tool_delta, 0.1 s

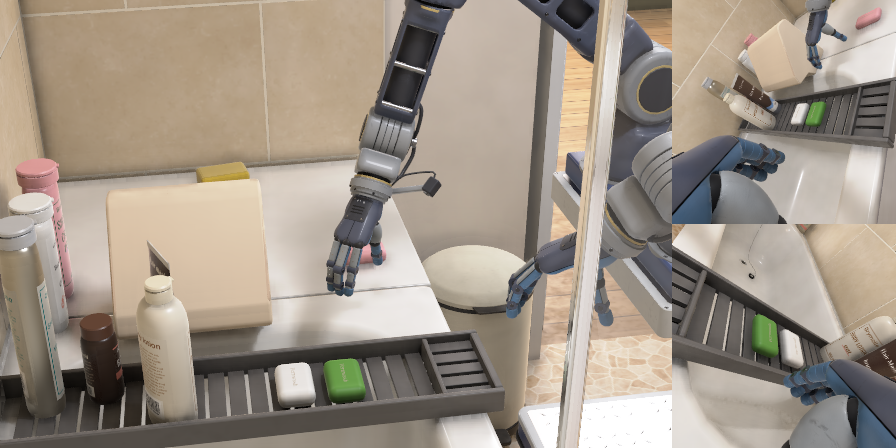R 23 772 1334, 0 100 0, -50 0 -86, 81, tips 12 -11 103, 17 89 104, 3 90 105, -10 90 102. L 244 621 984, 0 100 0, 93 0 -37, 81, tips 13 10 103, 18 -89 104, 3 -89 105, -11 -90 102. Camera 869, -1 46 89, 100 2 0

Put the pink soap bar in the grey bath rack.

R487472501500500516500t500499500i500500500m500499500r500500500 L500500500
